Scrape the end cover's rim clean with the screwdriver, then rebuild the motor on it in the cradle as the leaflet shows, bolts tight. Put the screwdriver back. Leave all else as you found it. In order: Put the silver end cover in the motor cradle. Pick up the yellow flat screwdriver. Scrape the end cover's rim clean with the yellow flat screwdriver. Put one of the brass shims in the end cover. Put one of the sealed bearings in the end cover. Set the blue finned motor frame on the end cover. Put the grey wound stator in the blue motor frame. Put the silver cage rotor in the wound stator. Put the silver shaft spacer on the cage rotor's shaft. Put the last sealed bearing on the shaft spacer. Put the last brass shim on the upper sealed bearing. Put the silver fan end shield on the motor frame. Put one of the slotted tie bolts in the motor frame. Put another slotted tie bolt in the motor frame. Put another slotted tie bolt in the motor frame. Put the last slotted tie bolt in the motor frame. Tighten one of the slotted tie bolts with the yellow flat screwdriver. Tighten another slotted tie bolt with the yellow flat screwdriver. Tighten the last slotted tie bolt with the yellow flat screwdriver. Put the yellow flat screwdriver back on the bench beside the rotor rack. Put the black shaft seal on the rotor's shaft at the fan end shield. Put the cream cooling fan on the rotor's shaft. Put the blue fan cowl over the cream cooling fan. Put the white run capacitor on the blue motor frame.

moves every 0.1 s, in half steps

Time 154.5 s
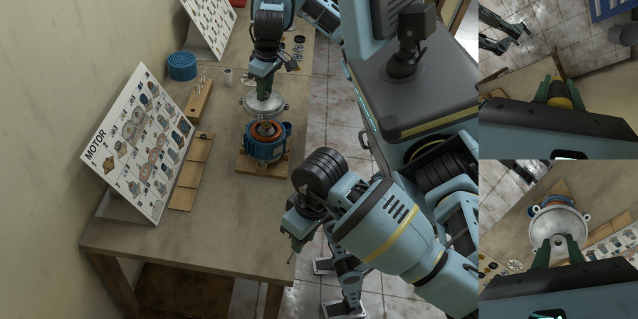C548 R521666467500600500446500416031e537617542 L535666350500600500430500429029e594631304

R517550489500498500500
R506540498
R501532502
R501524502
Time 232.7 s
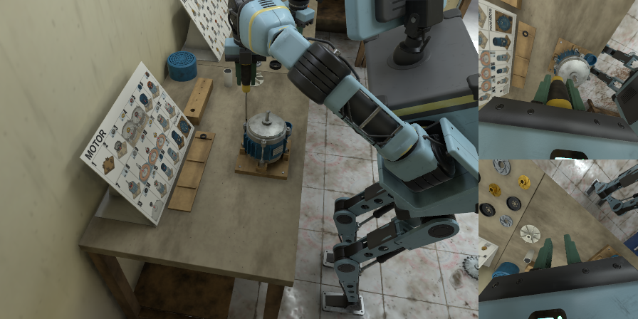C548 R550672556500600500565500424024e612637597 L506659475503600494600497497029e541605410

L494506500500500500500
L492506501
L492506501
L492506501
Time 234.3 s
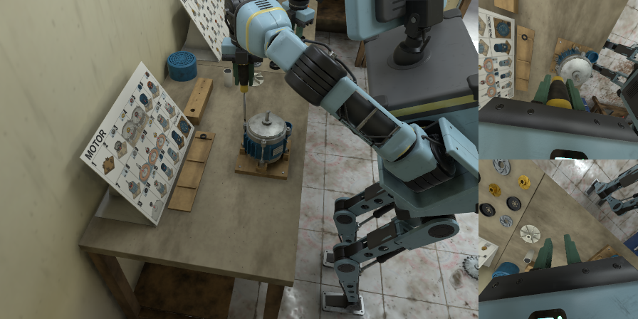C548 R550672556500600500565500424024e612637597 L505659475504600494599495486029e540606411

L506508500501524502500
L506506500501522502500
L506506498501522502500
L506506498500524500500
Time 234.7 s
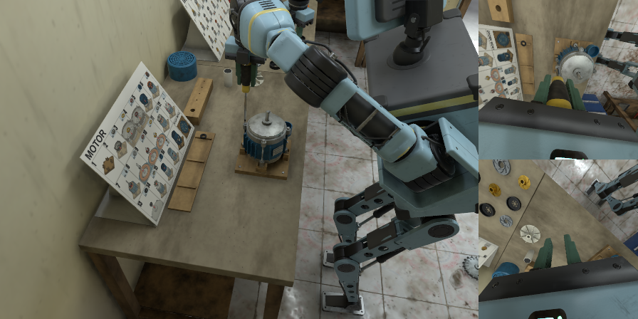C548 R550673556500600500565500424024e612637597 L507659475501600493595497470029e540606409

L504508499500524500500
L504508499500524500500e500498494
L503508497500524500500e500498494
L503508497502524499500e496502491
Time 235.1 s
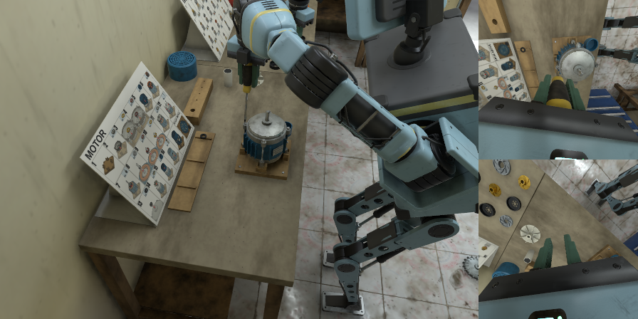C548 R550672556500600500565500424024e612636597 L508659475500600493589497454029e540606408

L501508493504526499500e493504483
L500508489507530497500
L499508486510536494500
L497508482512544491500
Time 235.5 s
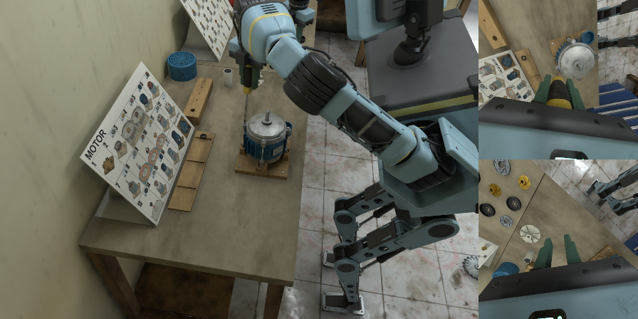C548 R550672556500600500565500424024e612637597 L508659473501600498576498435029e538607403

L496508480513556488500
L496510480513568488500e479528470
L499510486507576491500e484524487
L501512491500582496500e486524503
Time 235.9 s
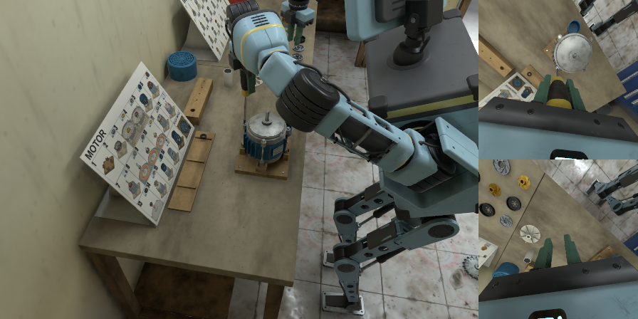C548 R550672556500600500565500424024e612637597 L507659469508600504538501407029e534611397

L502512495497584499500e489520511
L500512496497584499500e490520513
L500512494499586498500e490520508
L498512494499588498500e493516509
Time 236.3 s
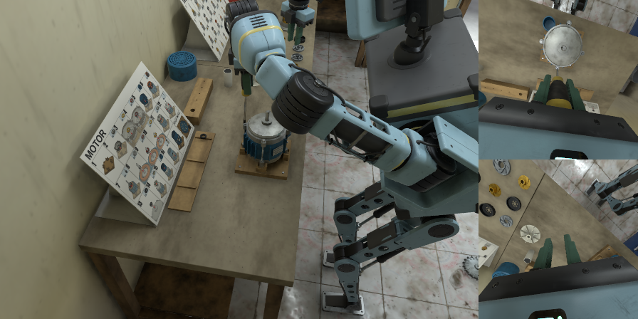C548 R550673556500600500565500424024e612636597 L508659469509600498478500403029e533615399

L498512494497588499500
L497512497497588499500
L497512497497588499500
L497512497500582500500e493514503
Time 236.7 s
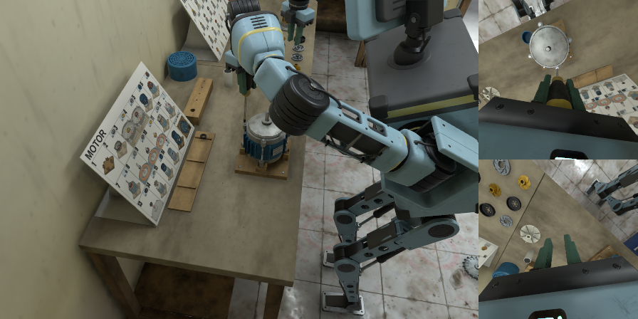C548 R550672556500600500565500424024e612637597 L508659468506600493425499434029e531618401

L497512497500554500500e497504499
Le498502501
hold
hold
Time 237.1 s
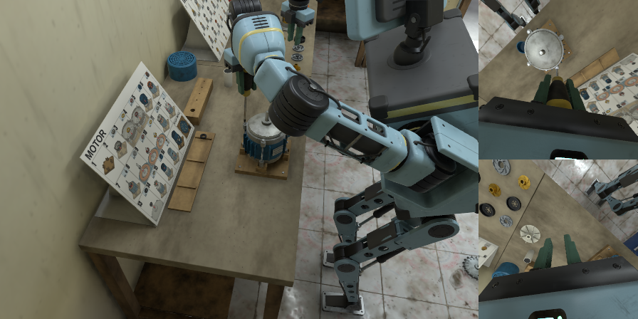C548 R550672556500600500565500424024e612637597 L507659468504600492413500451029e531618401

L501510502499494498500
L501506502499482498500
L501496502500484500500
L500486500
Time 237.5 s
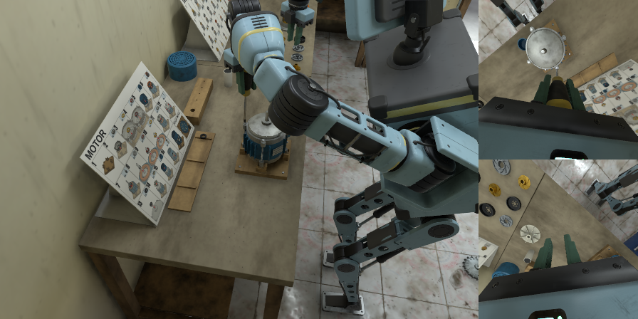C548 R550673556500600500565500424024e612637597 L507659468505600492418499443029e531618401

L500478500
L502478499500494500500
L507472491500466500500
L514464481500434500500e513472478
